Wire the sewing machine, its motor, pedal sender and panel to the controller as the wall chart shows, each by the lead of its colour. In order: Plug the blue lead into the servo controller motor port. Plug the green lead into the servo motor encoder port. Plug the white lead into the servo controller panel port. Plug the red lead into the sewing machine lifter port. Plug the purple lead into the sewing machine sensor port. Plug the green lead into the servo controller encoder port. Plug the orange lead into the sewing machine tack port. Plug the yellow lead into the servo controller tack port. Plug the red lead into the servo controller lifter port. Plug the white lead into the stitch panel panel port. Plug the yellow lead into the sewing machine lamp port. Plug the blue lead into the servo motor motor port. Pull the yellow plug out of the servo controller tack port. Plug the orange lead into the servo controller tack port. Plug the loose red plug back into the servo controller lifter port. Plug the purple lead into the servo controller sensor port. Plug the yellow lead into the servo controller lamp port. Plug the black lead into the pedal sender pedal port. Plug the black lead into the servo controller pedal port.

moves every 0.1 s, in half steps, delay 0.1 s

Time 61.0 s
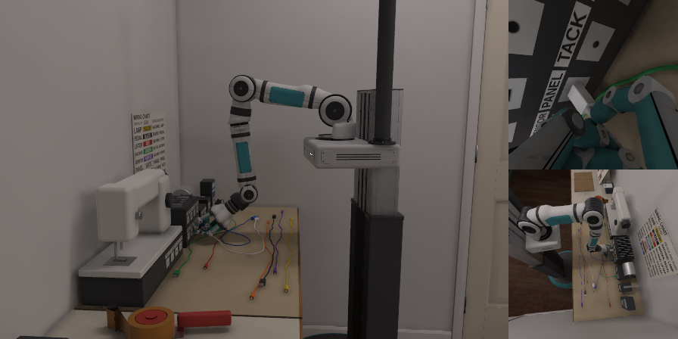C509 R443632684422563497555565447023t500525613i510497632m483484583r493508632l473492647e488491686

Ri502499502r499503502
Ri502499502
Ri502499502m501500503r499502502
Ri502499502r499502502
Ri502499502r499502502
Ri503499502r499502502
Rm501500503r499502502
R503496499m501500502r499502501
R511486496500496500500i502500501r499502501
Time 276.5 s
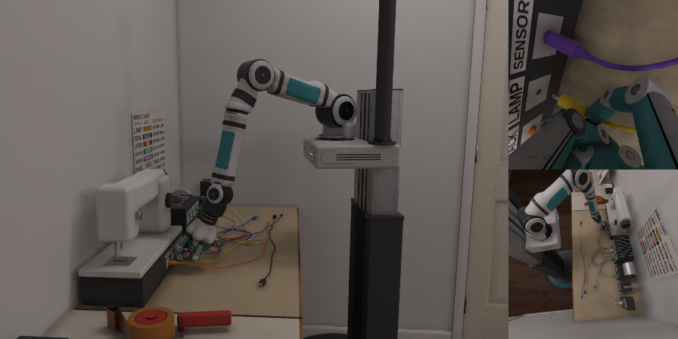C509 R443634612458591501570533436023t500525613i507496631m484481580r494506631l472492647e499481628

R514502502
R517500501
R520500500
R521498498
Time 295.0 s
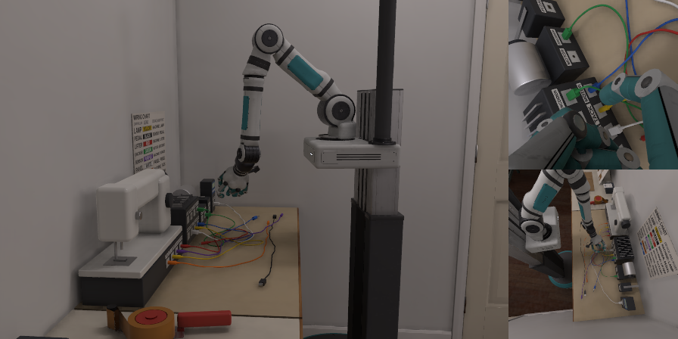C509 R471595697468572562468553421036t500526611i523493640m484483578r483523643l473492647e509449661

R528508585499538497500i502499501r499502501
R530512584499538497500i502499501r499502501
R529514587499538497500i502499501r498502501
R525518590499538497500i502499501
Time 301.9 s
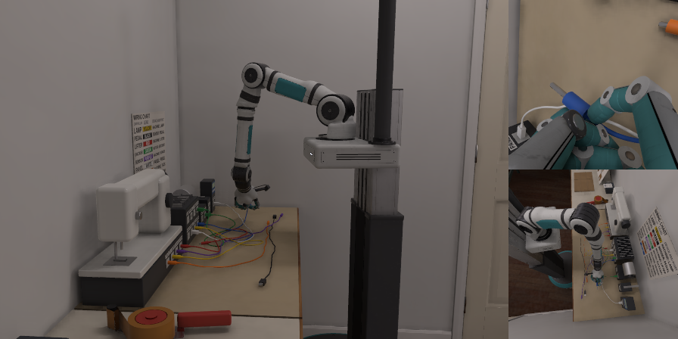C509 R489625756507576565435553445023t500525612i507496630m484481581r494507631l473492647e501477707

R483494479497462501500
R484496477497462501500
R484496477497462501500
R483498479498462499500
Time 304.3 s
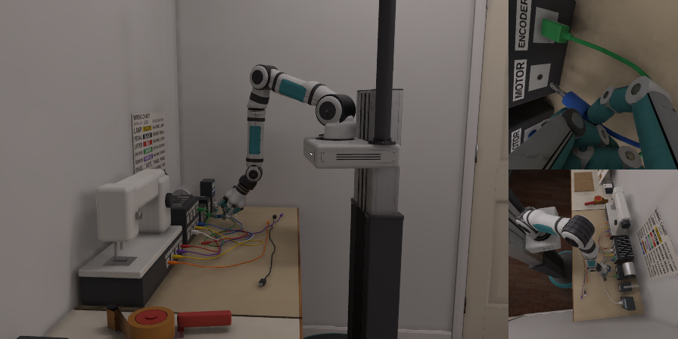C509 R460631735442581507559548435023t500525613i507496630m484481581r494506631l473492647e508479720

R494502499
hold
R501498498
hold
hold
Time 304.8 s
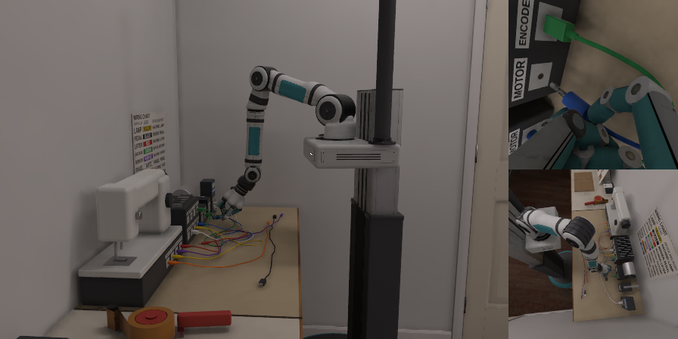C509 R459631735442581506560548436023t500525613i507496630m484481581r494506631l473492647e508480721

hold
R496500500498500504500
R490504502499500506500
R488504501500498509500
R488504501500498509500
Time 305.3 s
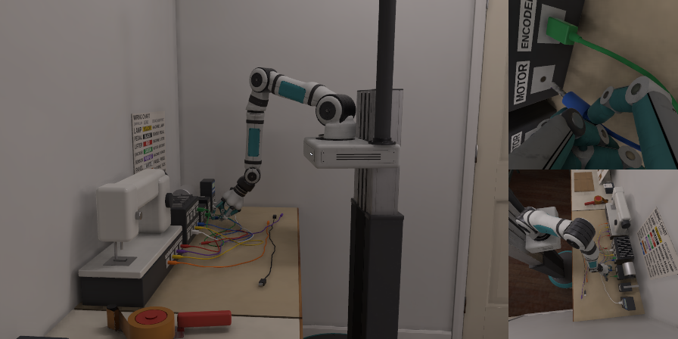C509 R457632735439579505558550436023t500525613i507496630m484481581r494506631l473492647e508482721

R491500500
R491498500501500503500
R493498501
R494500499
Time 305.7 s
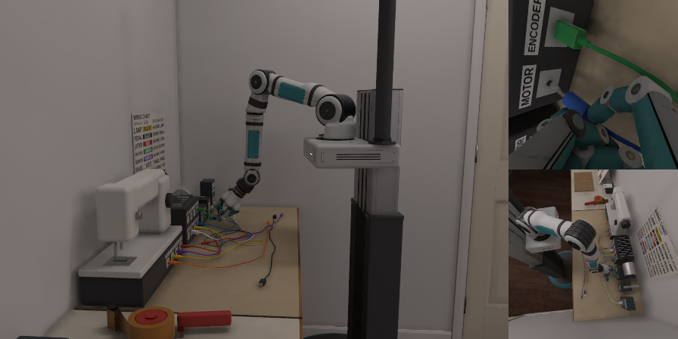C509 R454632735437577505557551436023t500525613i507496630m484481581r494506631l473492647e507484721

R494498499
R491496500
R491496500
R491496500
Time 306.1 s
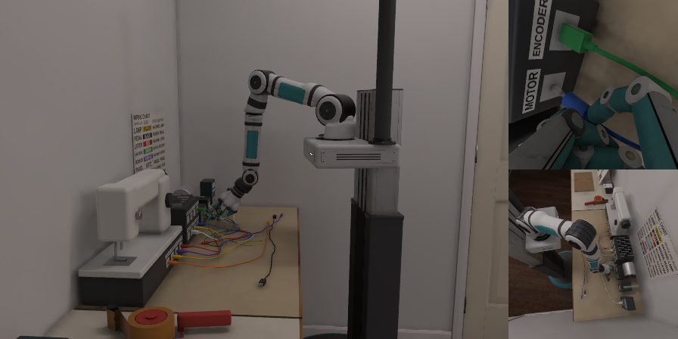C509 R453632736437577505557551436023t500524614i507496630m484481581r494506631l473492647e507484721

hold
hold
hold
R491498500500492504500
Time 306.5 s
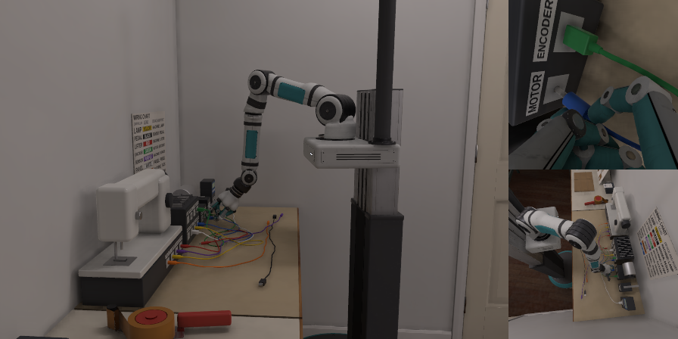C509 R452632736437577505557551436023t500525613i507496630m484482582r494507631l473492647e506484720

R483500499500484509500
R479500502500480511500
R477498503499478513500
R477496503499478513500
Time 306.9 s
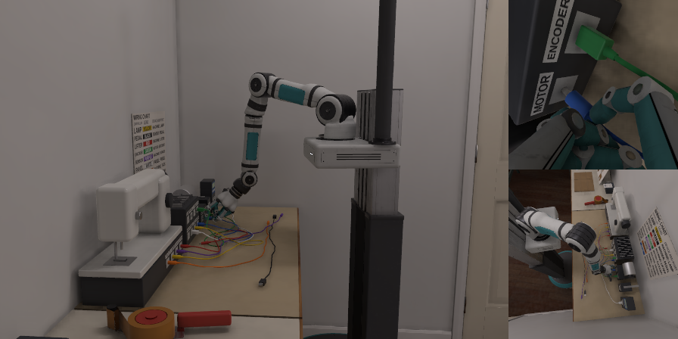C509 R449632735432573496562555444023t500524614i509498629m484481581r494508630l473492647e508487724

R472496503500480511500
R468496503500484509500i492499496
R470496504501488507500
R476494505
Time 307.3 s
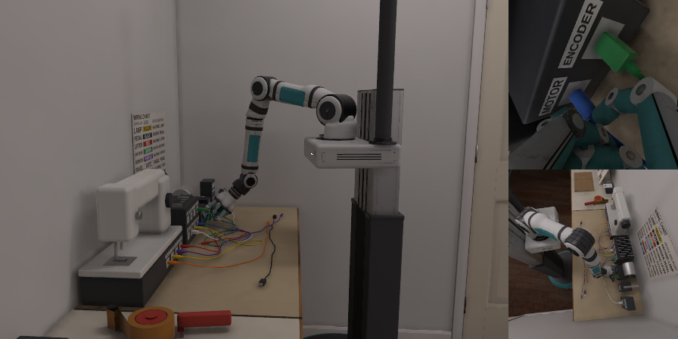C509 R445632736429569489564558450024t500524613i510500629m484482582r494509630l473492647e509490726

R481492503500496504500
R482496501
R482502501
hold
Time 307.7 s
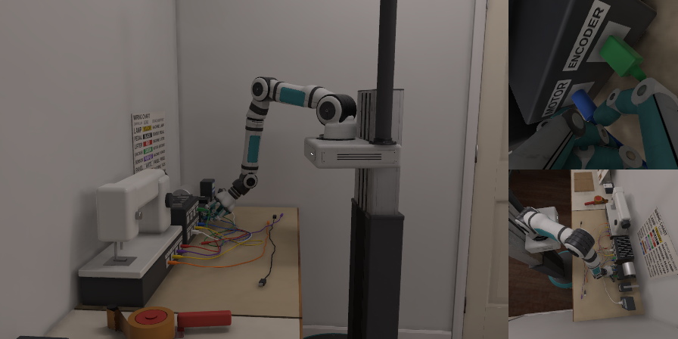C509 R445632736428568488564559451024t500524613i510501629m484481581r494510630l473492647e509491726

hold
R489500500
R498500499
R503502499
R503500499
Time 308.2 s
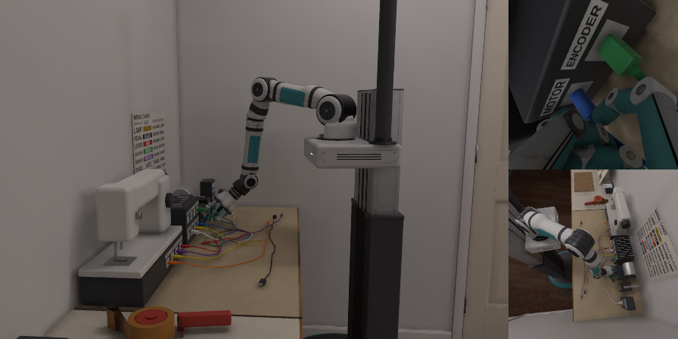C509 R446632735428568488564559451023t500524613i509499629m484482582r493508630l473492647e509491727

R503500499
Ri492501495
R500498500500500500500r507496495
Ri493502495
R501498498m501500503
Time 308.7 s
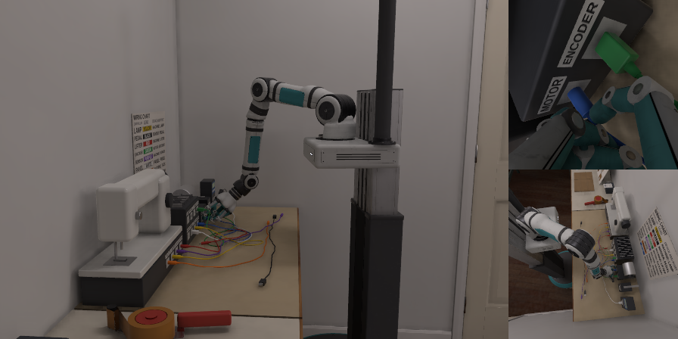C509 R446632735428568488564559451023t500524614i508497630m484481581r492507631l473492647e509491727

R503498499i495501497r505498497
R505498498m501500503
R507498499
R507500499
Rm501500503
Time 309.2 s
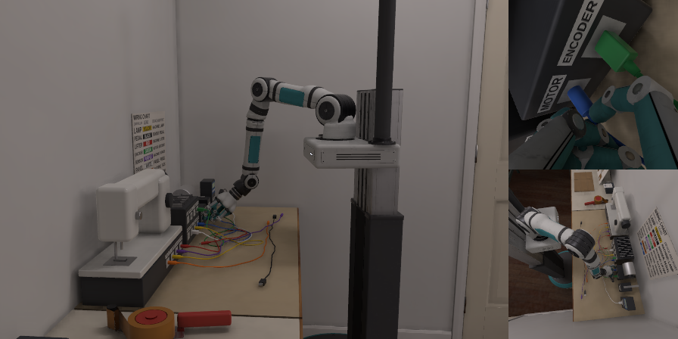C509 R446632735428568488564559452023t500525612i508496631m484482580r492507631l473492647e509491727

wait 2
Ri501500500m501500503r499501500
Rr500501500
Ri503501502m501500503r500503502
R504498500r500503502
Ri503500502r500503502
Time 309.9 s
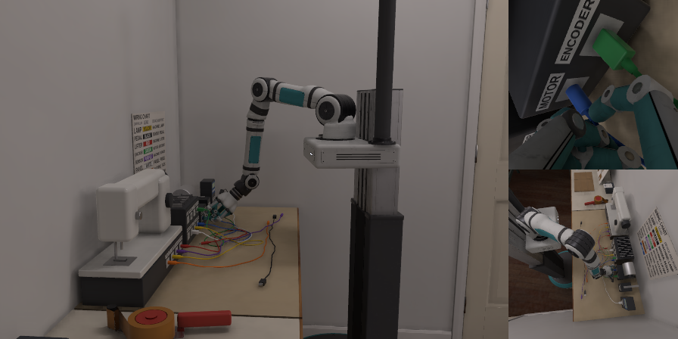C509 R447633735428568488564559452024t500525612i509496631m484482579r492507631l473492647e509491727

Ri502499502r499503502
Ri502499502
Ri502499502r499503502
Ri503500502
Rr499502502
Ri503500502m501500503r499502502
Rr499502502
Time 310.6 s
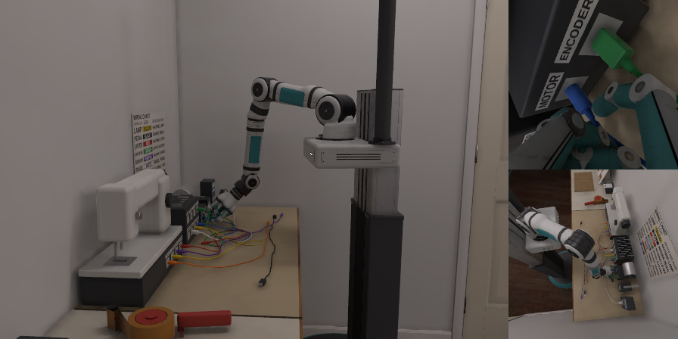C509 R447633735428568487564559452028t500525612i513496635m484482579r490514636l473492647e510491727

R503496499i504499502m501500504r498503502
R512488499i504499502m501500504r498503502
R523476497i504499502r498503502
R536462494500502500500i504499502r498503502
R545456487499506497500i504499502r498503502
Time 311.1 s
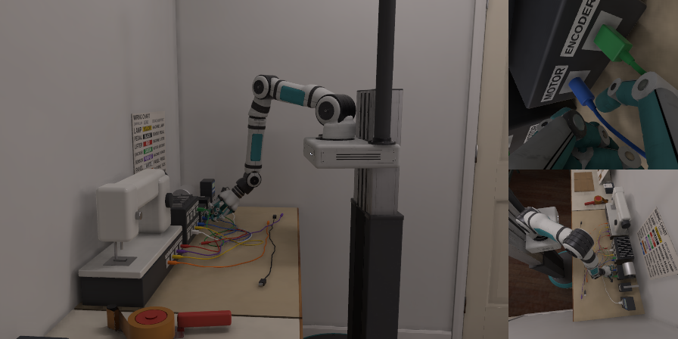C509 R451628735428568488564559451031t500525612i517494637m484482579r488517639l473492647e512486728

R550454476500508496500i504499502r498503502
R555456466501510494500i504499502r498503502
R556460453501510494500i504499502m501500504r497503502
R554466443501512494500i504499502r497503502
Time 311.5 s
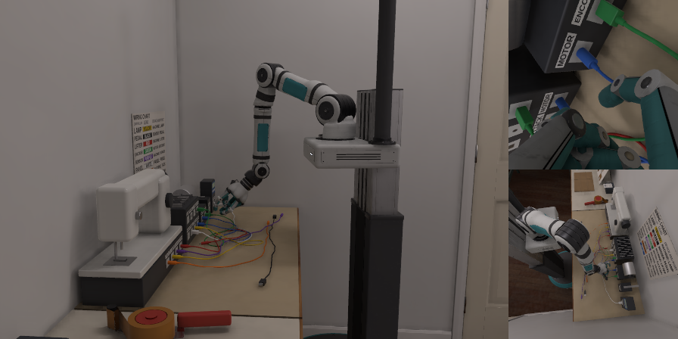C509 R461620730430571493563557447033t500525612i521493639m484482578r486520641l473492647e515476726

R546474437501512494500i504498502r497503502
R538480434501512494500i504498502r498504502
R531492426501512494500i504498502r498504502
R522504422501512494500i504499502r498504502
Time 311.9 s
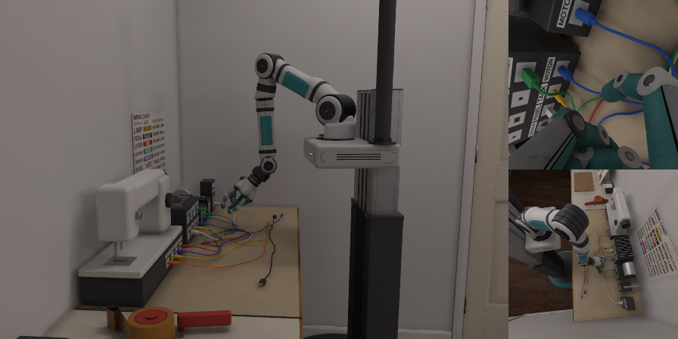C509 R471615714433574500560554441037t500526611i526491642m485482578r482524643l473492647e512467715

R508516423501510494500i504499502r497504502
R493526429499510493500i504499501
R475536438500508496500i504499501r497504501
R459542451499506497500i504499501r497503501
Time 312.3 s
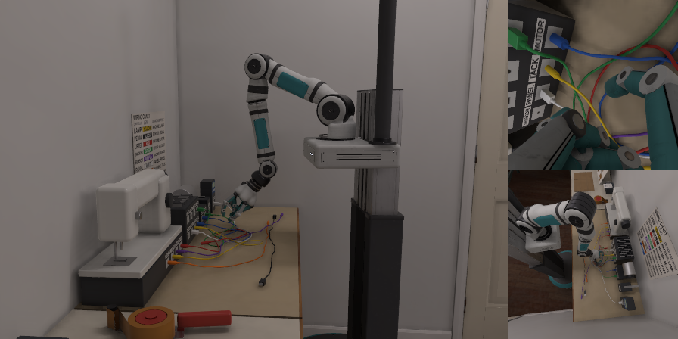C509 R469621700437577505558551437040t500525612i531490644m485482578r480528645l473492647e500471701

R443540470i503499501m501500504
R434532486500502500500i503499501
R433520498m501500504r499501501
R437512503
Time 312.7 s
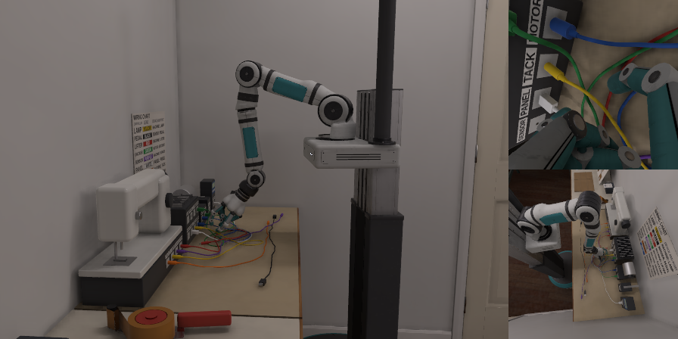C509 R456628695437578506557551436042t500526611i534489645m485482578r477530646l473492647e494478692

R447504505i501500501
R458502505
R469500506i501500501
R480500504i501499501
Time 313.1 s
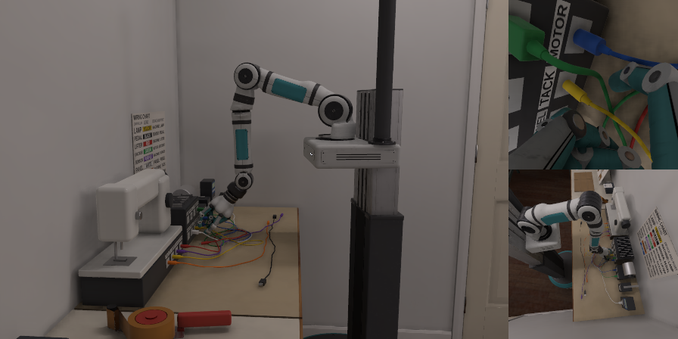C509 R446630696437578506557551436042t500526612i535489646m485482578r477531647l473492647e493479691

Ri501499501m501500504
R497498501i501499501
R500498500
hold
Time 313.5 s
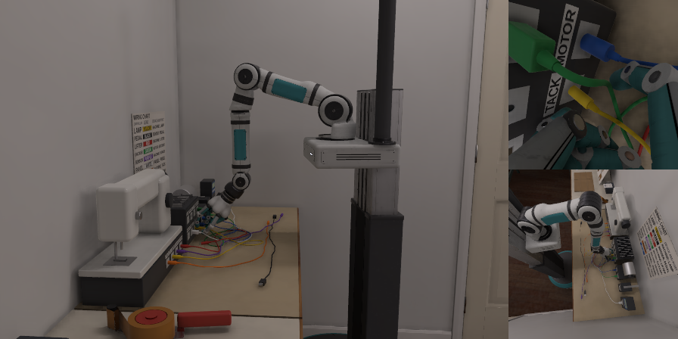C509 R445630697437578506557551436042t500526611i537488647m485482578r477531647l473492647e493479691

Rm502500509
R509498500
R519498497
R525498498m502500509
R527496499
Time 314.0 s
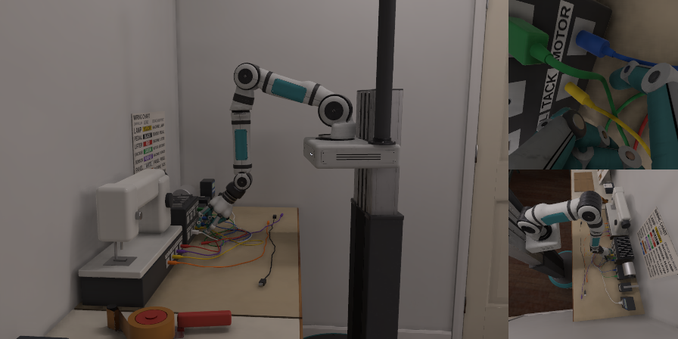C509 R448629696437578506557551436042t500525612i537488647m485482578r477531647l473492647e493479691

R525494498
R521492498499500497500
R518492499
R515494500m502500510
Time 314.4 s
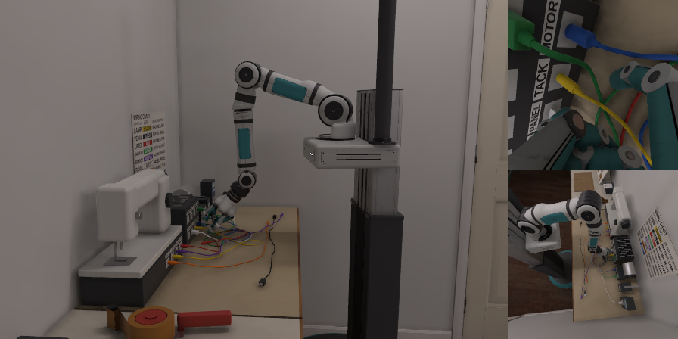C509 R452628696438578505558550436042t500525612i537488647m485482579r477531647l473492647e494477692

R511496500
hold
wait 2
Ri496502501r503496501
hold
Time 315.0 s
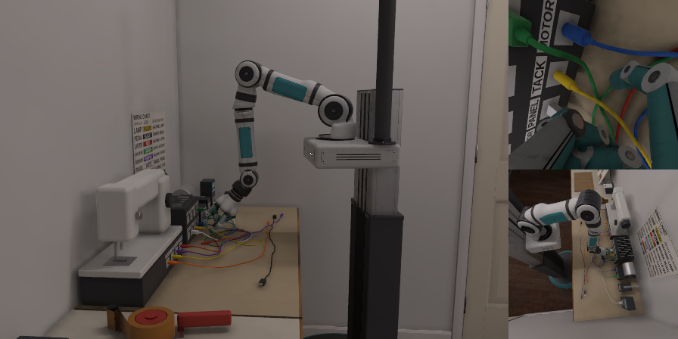C509 R453628696438578505558550436043t500525613i537488647m484481580r477531647l473492647e494477692

Ri495502501
Ri495501501r503496501
Ri495501501r503496501
Ri495501501r503496501
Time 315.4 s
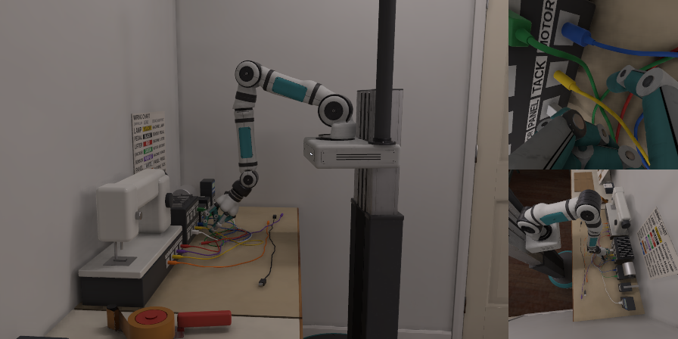C509 R453628696438578505558550436039t500525612i531490648m484481580r480526648l473492647e494477692

Ri495502501r503496501
Ri495502501r503496501
Ri495502500r503496500
Ri494502499r504495500
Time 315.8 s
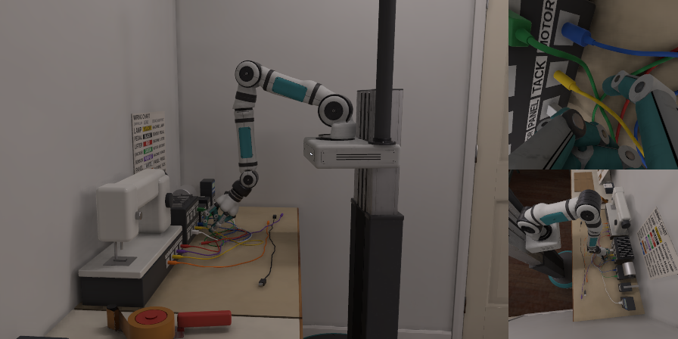C509 R453628696438578505558550436035t500525613i526492650m484481580r484522649l473492647e494477692

Ri493502499r504495499
Ri493502499r505494499
R500498500i493502498r505494498
R495498502i494502498r504495498
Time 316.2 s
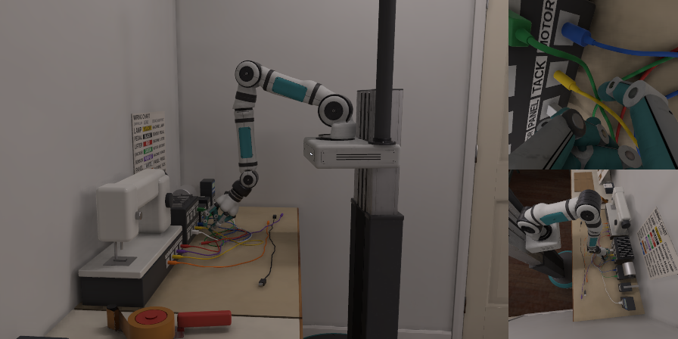C509 R453628696438578505558550436030t500525612i518494649m484481580r488516649l473492647e494477692

R489496504
R484496506501500498500
R480498506
R478498505
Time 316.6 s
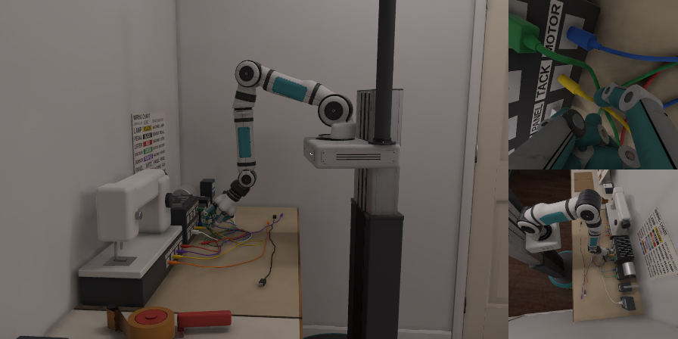C509 R450628696439579506558550436027t500525613i514495647m484481580r491512647l473492647e494477691

R478498505
R479500504
R480502504
R486506502
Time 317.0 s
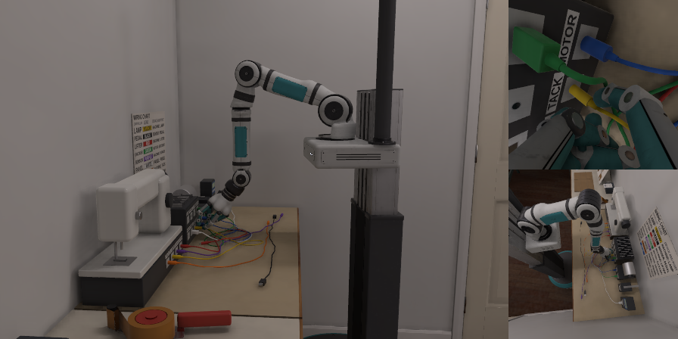C509 R446628697439579506558550436027t500525613i514496647m484481580r491512647l473492647e494477691

R491510500
R497512501
R499510502r501499499
R499506502l500499499
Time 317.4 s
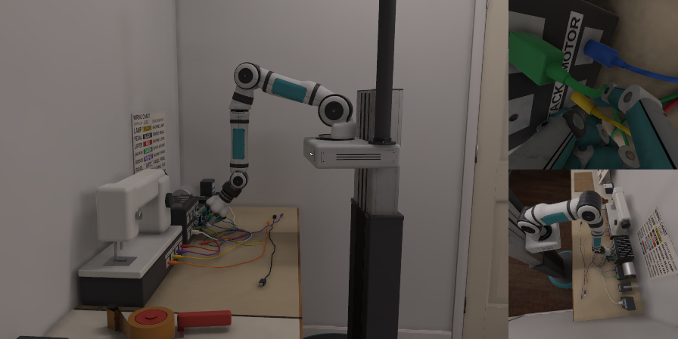C509 R443630698439579506558550436027t500525613i513495647m484481580r491512647l473492647e493480691

R500502500r501498499l499498499
hold
Rl497497500
R502498501r500499501l496497502
R504496500l495497503
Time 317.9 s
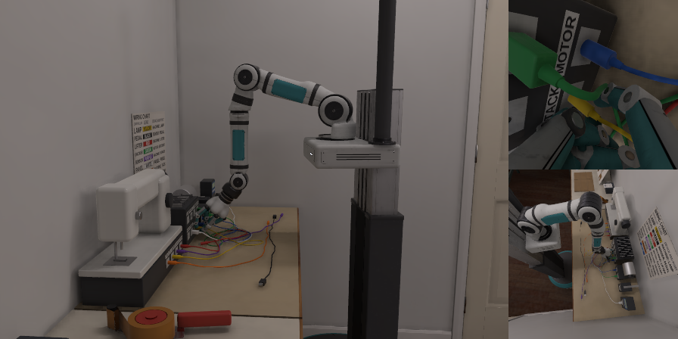C509 R443631698439579506558550436026t500525613i513495647m484481580r492511646l474491645e493480691

R509492500r500500501l496498502
R506488501m503501510l498499502
R504488502r500501499l501501500
R502492501l503502499
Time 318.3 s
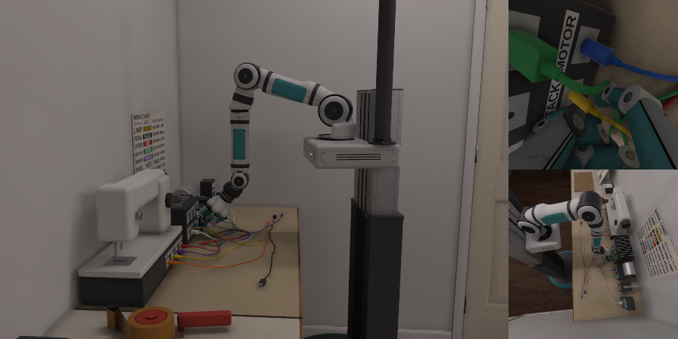C509 R444629698439579506558550436026t500525613i513496647m484481580r492511648l470489648e493478691

hold
hold
Rm503501510
Ri495502500r503496500
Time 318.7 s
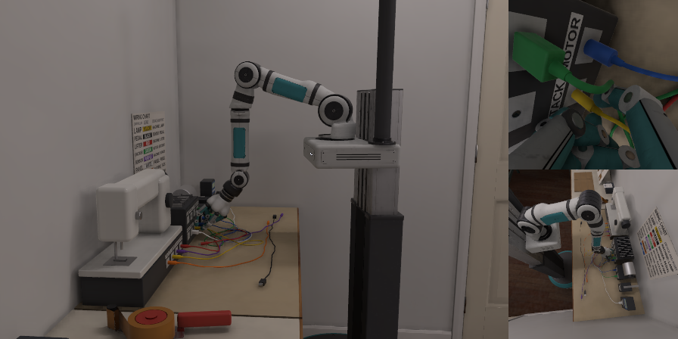C509 R444629698439579506558550436026t500525613i513496647m484481580r492512646l472491647e493478691

Ri492503497m502501510r504494498
Ri492503496r505494497
Ri491503494r506492494
Ri490503494r506491494
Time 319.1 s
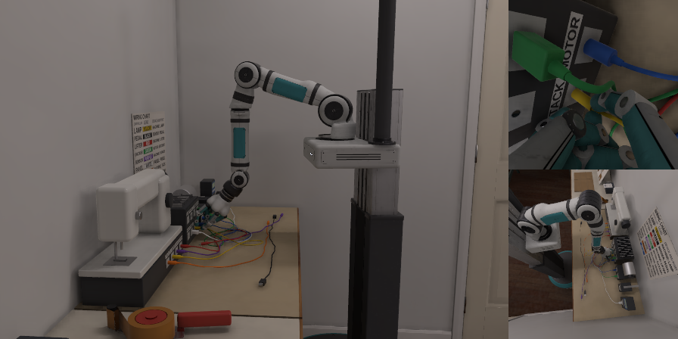C509 R444629698439579506558550436024t500525613i507497645m484481581r494508646l472491647e493478691

Ri490503493
Ri491504493
Ri491505494
Ri492506494
Rr506494495
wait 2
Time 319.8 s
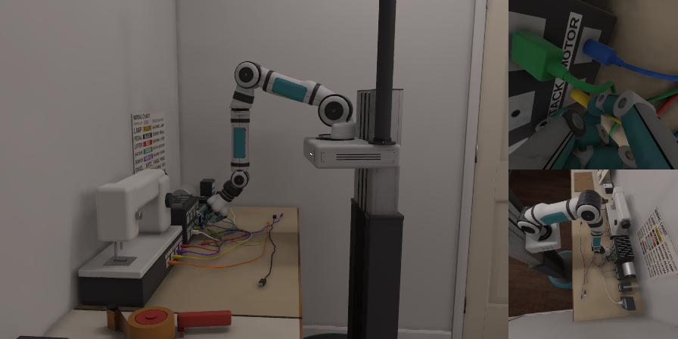C509 R444629698439579506558550436023t500525613i505498643m484481581r494507645l472491647e493478691

Ri505498500r497504500
hold
hold
Ri505498501r497504500
Ri507498503r497504501
